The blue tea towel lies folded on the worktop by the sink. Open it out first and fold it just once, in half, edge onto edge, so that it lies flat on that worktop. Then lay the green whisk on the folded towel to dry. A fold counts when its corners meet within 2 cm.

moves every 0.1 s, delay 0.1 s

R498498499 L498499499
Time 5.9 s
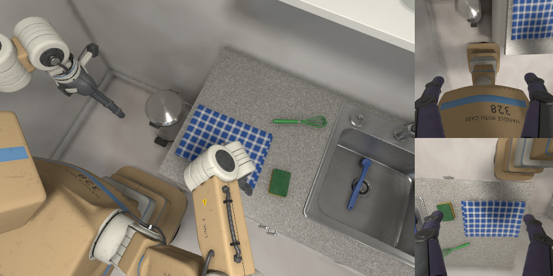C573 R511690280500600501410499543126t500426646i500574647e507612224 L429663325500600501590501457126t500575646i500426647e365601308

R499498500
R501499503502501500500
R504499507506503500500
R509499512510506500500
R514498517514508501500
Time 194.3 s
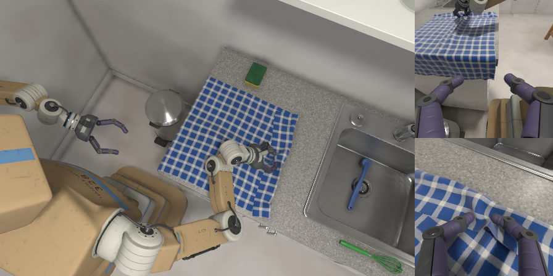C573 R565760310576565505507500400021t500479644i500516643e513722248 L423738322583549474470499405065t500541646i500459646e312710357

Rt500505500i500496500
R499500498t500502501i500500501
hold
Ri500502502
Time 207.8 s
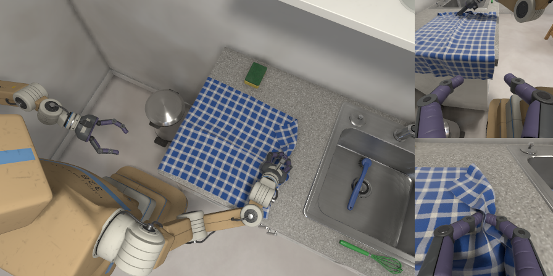C573 R574759313550556566581497442000t500491645i500507644e488739249 L423739322583549474470499405065t500541646i500459646e312710357

R501493497i500496499
R501493497
R502494497500501500500
R503495497
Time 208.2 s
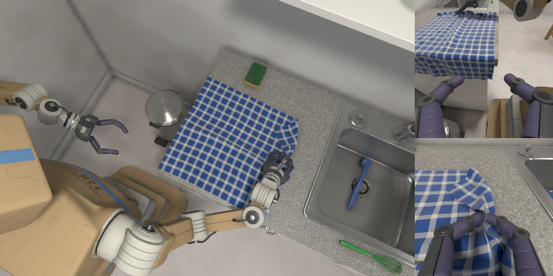C573 R574756312550556566581497441001t500490645i500508644e489738250 L423739321583549474470499405065t500541646i500459646e312710357

R503495496501502500500
R503496496
R503497497
R504497497500501500500
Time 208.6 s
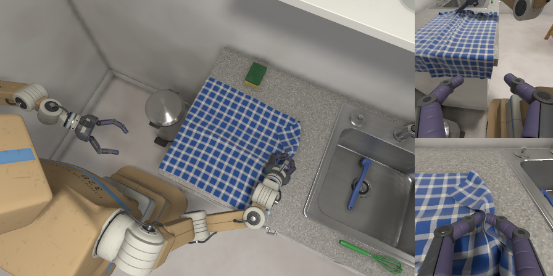C573 R576755311551555566580498440001t500490645i500507645e490738250 L423739321583549474470499405065t500541646i500459646e312710357

R504496496
R504496496500501500500
R504497496
R504497496500501500500
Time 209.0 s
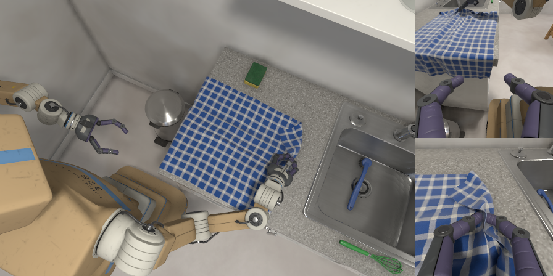C573 R578754309552555565579498439001t500490645i500507645e491737249 L423739322583549474470499405065t500541646i500459646e312710357

R503497496
R503497496501501501500
R504498496
R504498496500501500500
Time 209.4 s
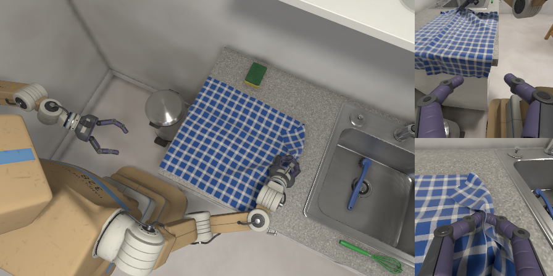C573 R580754308552555565578499438001t500490645i500507645e493736249 L423739321583549474470499405065t500541646i500459646e312710357

R504498495
R504497496500501500500
R504497496
R504498496
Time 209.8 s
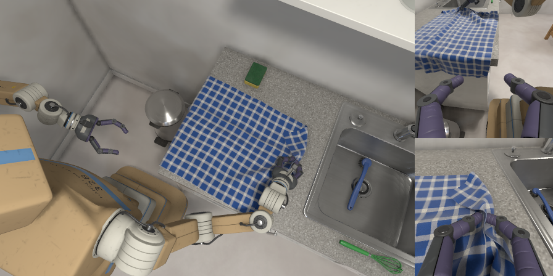C573 R582754307553556564578499437001t500490645i500507645e494736249 L423739321583549474470499405065t500541646i500459646e312710357

R503498496500501500500
R503498496
R504498496
R504498496501501500500
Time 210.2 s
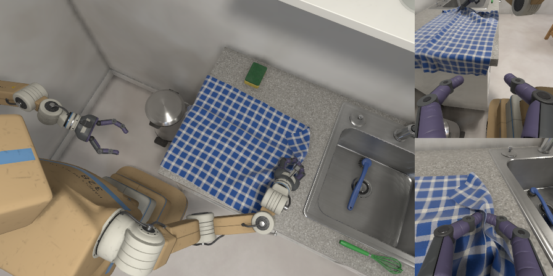C573 R584754305553556564577499436001t500490645i500507645e495735248 L423739321583549474470499405065t500541646i500459646e312710357

R504498496
R504498497
R502498498
R500498498
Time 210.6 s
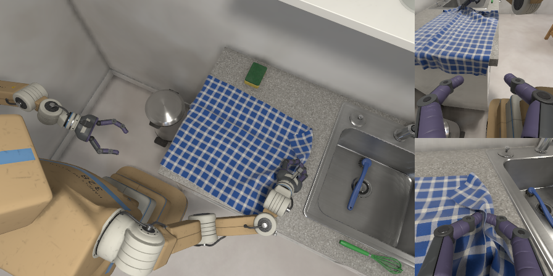C573 R587754304554555564577500436001t500490645i500507645e497734248 L423739321583549474470499405065t500541646i500459646e312710357

R499498499
hold
hold
hold
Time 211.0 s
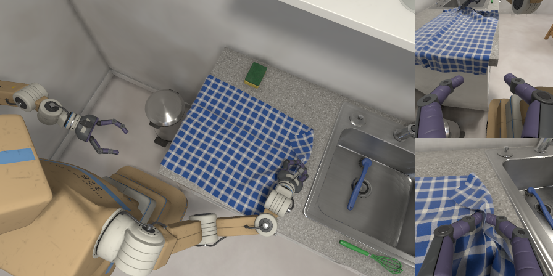C573 R587754304554555564577500436001t500490645i500507645e497734248 L423739321583549474470499405065t500541646i500459646e312710357

hold
hold
hold
hold
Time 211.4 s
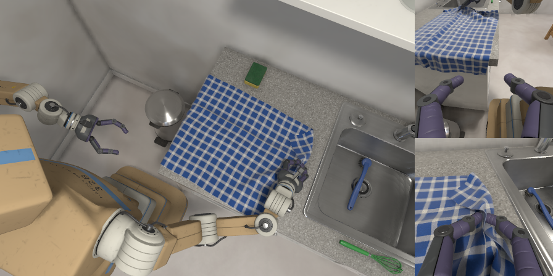C573 R587754304554555564577500436001t500490645i500507645e497734248 L423739321583549474470499405065t500541646i500459646e312710357

hold
hold
hold
hold
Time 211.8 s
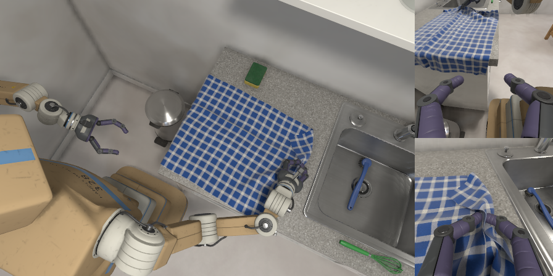C573 R587754304554555564577500436001t500490645i500507645e497734248 L423739321583549474470499405065t500541646i500459646e312710357

hold
hold
hold
hold
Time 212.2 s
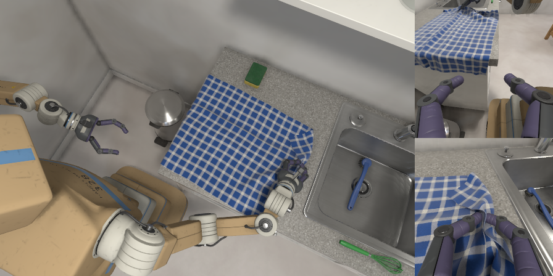C573 R587754304554555564577500436001t500490645i500507645e497734248 L423739321583549474470499405065t500541646i500459646e312710357

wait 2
R499498499
R502498499500501500500
R506497499
R510496498500502499500
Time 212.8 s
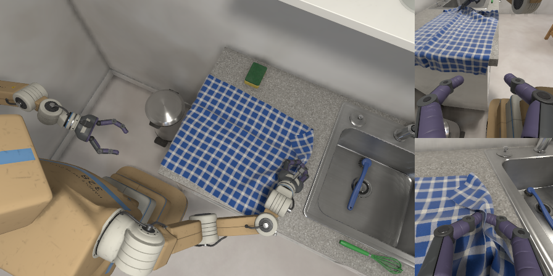C573 R588754304554555563576500435001t500490645i500507645e498734248 L423739321583549474470499405065t500541646i500459646e312710357

R513496497500503499500
R514497496500503500500
R514497496500503500500
R514496496500504499500
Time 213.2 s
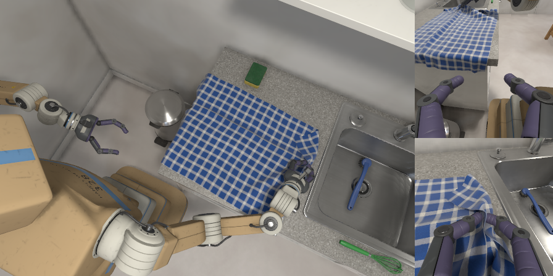C573 R593753303556555561574500433001t500490645i500508645e500732248 L423739321583549474470499405065t500541646i500459646e312710357

R514496497
R514496497501503499500
R514497497501503500500
R514497497500504500500
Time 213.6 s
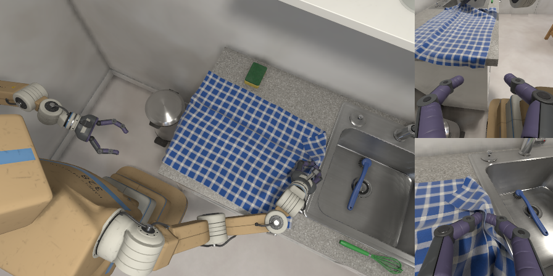C573 R600753302559554559571500429001t500490645i500508645e504730248 L423739321583549474470499405065t500541646i500459646e312710357

R515496497500504499500
R514497497500503499500
R514496496500503499500
R514497496500503500500
